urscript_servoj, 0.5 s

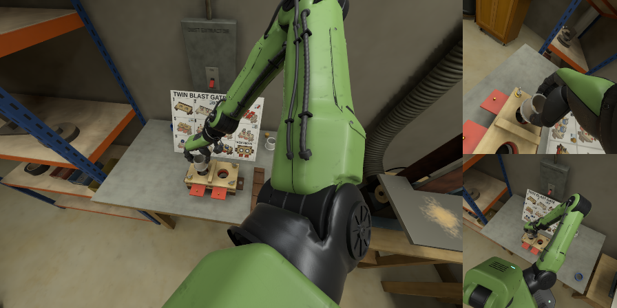R joints -42 130 128 -15 107, 432 -246 148, -1 0 -100, 86 52 -1, 40, tips 16 19 124, 23 73 125, 7 73 125, -10 43 55. Torso joints 752. Base. Head -49 52. Camera 100 -57 641, 41 -47 -78, -75 -66 0
servoj([-0.7297, 2.2716, 2.2406, -0.2539, 1.8640])
rq_move(149)
set_thumb([0.016, 0.019, 0.124])
set_index([0.023, 0.073, 0.125])
set_middle([0.007, 0.073, 0.125])
set_ring([-0.010, 0.043, 0.055])
set_torso([0.752])
set_base([0.000, 0.000, 0.0000])
set_head([-0.8495, 0.9004])

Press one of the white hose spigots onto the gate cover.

servoj([-0.7200, 2.2722, 2.2460, -0.2536, 1.8667])
rq_move(189)
set_thumb([0.017, 0.036, 0.120])
set_index([0.023, 0.064, 0.124])
set_middle([0.007, 0.065, 0.123])
set_torso([0.731])
set_base([0.000, 0.000, 0.0002])
